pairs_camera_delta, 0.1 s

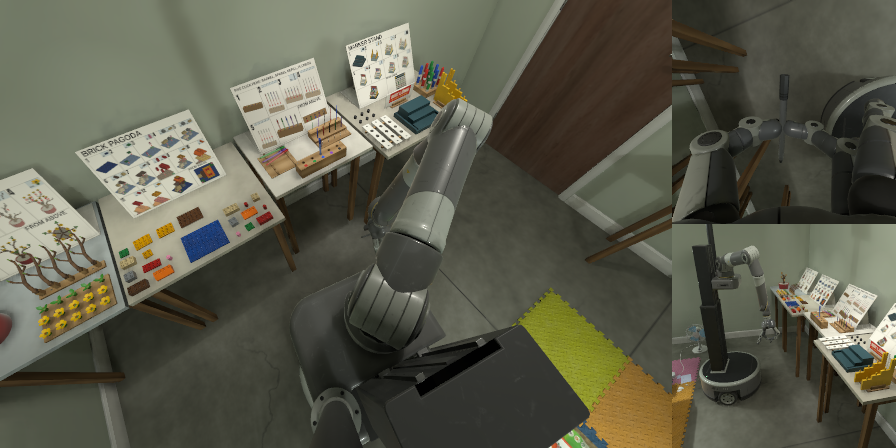R 184 39 1164, 7 30 95, 29 91 -31, 1, tips 0 -15 157, 30 110 169, 0 10 159, -30 109 170. Base. Head -25 60. Camera 1705, 0 -50 -87

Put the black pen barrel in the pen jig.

position x=-3 y=-20 z=-22 rotation rx=+4.5 ry=-0.2 rz=-4.5 grip=-1 thumb thumb_x=+0 thumb_y=+3 thumb_z=-1 index index_x=+0 index_y=+0 index_z=+0 middle middle_x=+0 middle_y=-3 middle_z=-2 ring ring_x=+0 ring_y=+0 ring_z=+0 | base forward=+0 left=+0 turn_left=+0.0
